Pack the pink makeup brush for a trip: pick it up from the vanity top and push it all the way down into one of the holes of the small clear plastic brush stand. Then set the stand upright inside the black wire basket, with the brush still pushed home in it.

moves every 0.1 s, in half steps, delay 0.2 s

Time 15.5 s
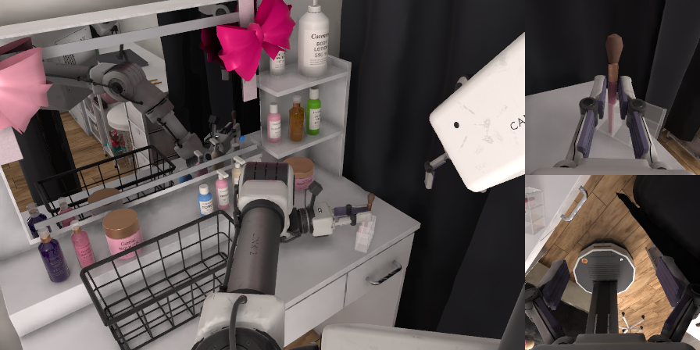C532 R600636451500600500599500484096e600555376 L558667470599494510510500401024e499609413

L498496496500500500526
L487490495498500501500
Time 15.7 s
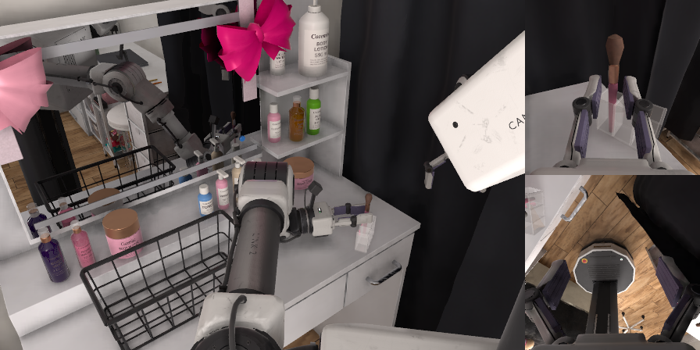C532 R600636451500600500599500484096e600555376 L558667470599495510510500401026e499609413

L474478494497498503500
L474450494492492512500
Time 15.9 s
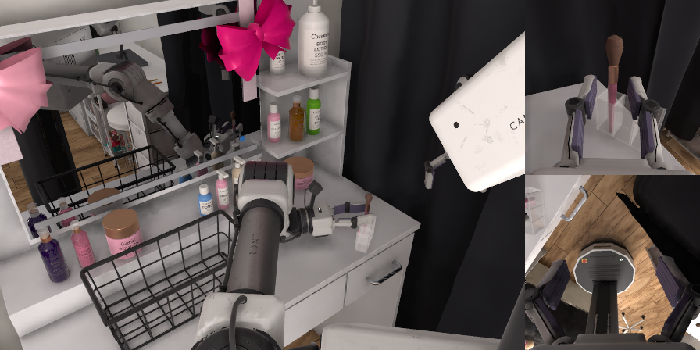C532 R600636451500600500599500484096e600555376 L558667470599495510510500401048e499609413

L480424493485486521500
L492410492481484527500
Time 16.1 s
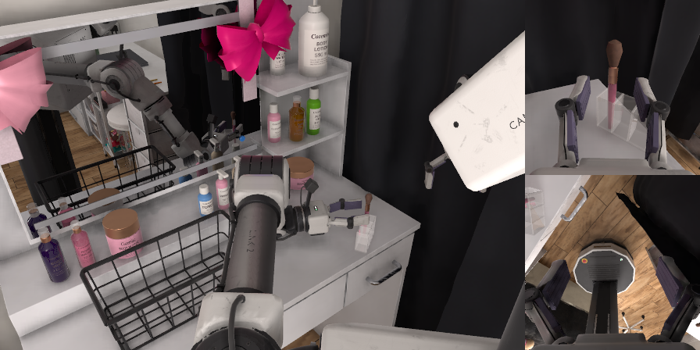C532 R600636451500600500599500484096e600555376 L554664469599497512512499401052e497606413

L499412492480482530500
L501430491480482530500
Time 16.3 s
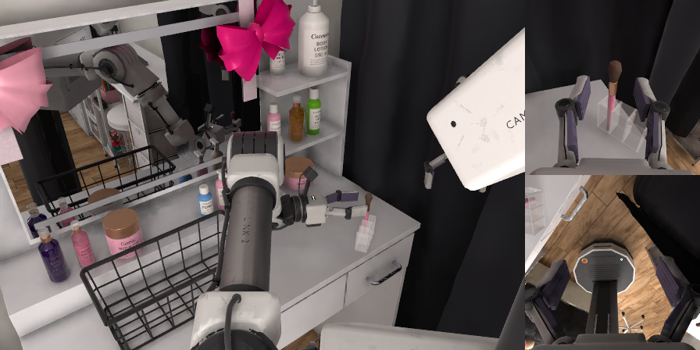C532 R600636451500600500599500484096e600555376 L552654469598508519519493402052e495586411

L500448494478482531500
L500468494478482531500
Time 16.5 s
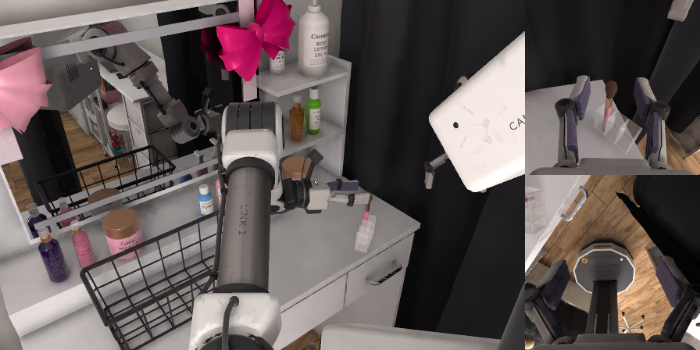C532 R600636451500600500599500484096e600555376 L553647468595519524527489404052e495573407

L501484493478480531500
L501496493480480530500
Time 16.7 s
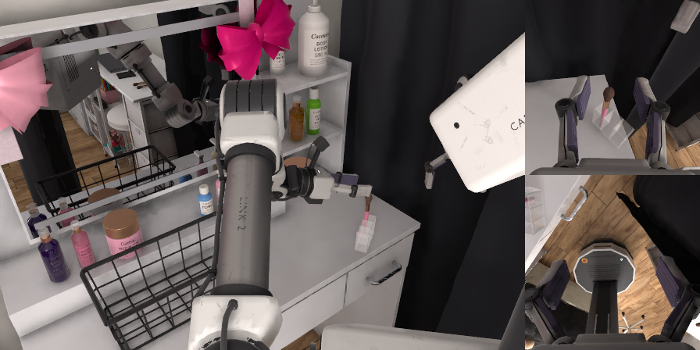C532 R600636451500600500599500484096e600555376 L552643468591531528534484407052e496565403

L501498493480482530500
L501500491480482530500
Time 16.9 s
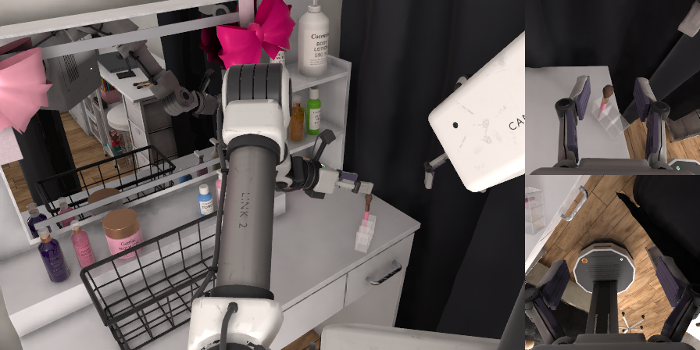C532 R600636451500600500599500484096e600555376 L552643467585542532543482411052e499559399

L499500492478480531500
L499500492478480531500
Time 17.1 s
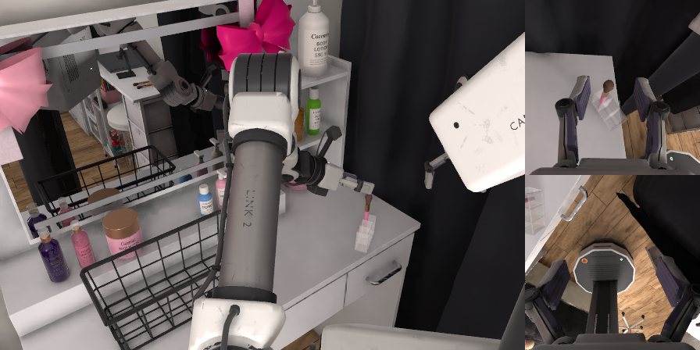C532 R600636451500600500599500484096e600555376 L552643467580551533548481414052e500557398

L501500491478480531500
L501500491480480530500
